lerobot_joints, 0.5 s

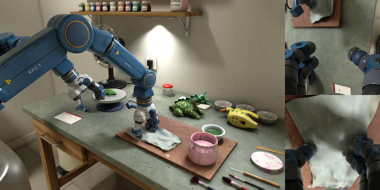R joints -6 54 -26 77 1 46 -10, 575 -268 36, 3 -1 -100, 100 0 3, 47, tips 0 -36 116, 15 33 117, -15 34 118. L joints 19 68 74 116 -103 68 97, 458 -103 156, 42 -34 -84, -90 -8 -42, 48, tips 0 36 116, 15 -35 117, -15 -35 118. Torso joints 133. Camera -23 -741 491, 72 59 -37, 63 -78 -1
{"right_j1.pos": -5.8, "right_j2.pos": 53.8, "right_j3.pos": -26.0, "right_j4.pos": 77.3, "right_j5.pos": 0.7, "right_j6.pos": 46.4, "right_j7.pos": -9.9, "right_grip.pos": 41, "right_thumb_x.pos": 0.0, "right_thumb_y.pos": -35.6, "right_thumb_z.pos": 115.7, "right_index_x.pos": 15.2, "right_index_y.pos": 33.3, "right_index_z.pos": 117.3, "right_middle_x.pos": -15.1, "right_middle_y.pos": 33.9, "right_middle_z.pos": 117.6, "left_j1.pos": 19.0, "left_j2.pos": 68.4, "left_j3.pos": 73.7, "left_j4.pos": 116.2, "left_j5.pos": -103.5, "left_j6.pos": 67.6, "left_j7.pos": 97.4, "left_grip.pos": 42, "left_thumb_x.pos": 0.0, "left_thumb_y.pos": 35.6, "left_thumb_z.pos": 115.9, "left_index_x.pos": 15.2, "left_index_y.pos": -34.7, "left_index_z.pos": 117.4, "left_middle_x.pos": -15.1, "left_middle_y.pos": -34.9, "left_middle_z.pos": 117.8, "t1.pos": 132.6}

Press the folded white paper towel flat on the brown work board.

{"right_j1.pos": -6.9, "right_j2.pos": 51.1, "right_j3.pos": -26.4, "right_j4.pos": 78.1, "right_j5.pos": 0.1, "right_j6.pos": 48.4, "right_j7.pos": -9.8, "right_grip.pos": 40, "right_thumb_x.pos": 0.0, "right_thumb_y.pos": -35.0, "right_thumb_z.pos": 116.0, "right_index_x.pos": 15.2, "right_index_y.pos": 33.2, "right_index_z.pos": 117.4, "right_middle_x.pos": -15.1, "right_middle_y.pos": 34.1, "right_middle_z.pos": 116.9, "left_j1.pos": 19.0, "left_j2.pos": 68.4, "left_j3.pos": 73.7, "left_j4.pos": 116.2, "left_j5.pos": -103.5, "left_j6.pos": 67.6, "left_j7.pos": 97.4, "left_grip.pos": 42, "left_thumb_x.pos": 0.0, "left_thumb_y.pos": 35.1, "left_thumb_z.pos": 115.9, "left_index_x.pos": 15.2, "left_index_y.pos": -34.9, "left_index_z.pos": 117.0, "left_middle_x.pos": -15.1, "left_middle_y.pos": -34.7, "left_middle_z.pos": 117.8, "t1.pos": 132.5}
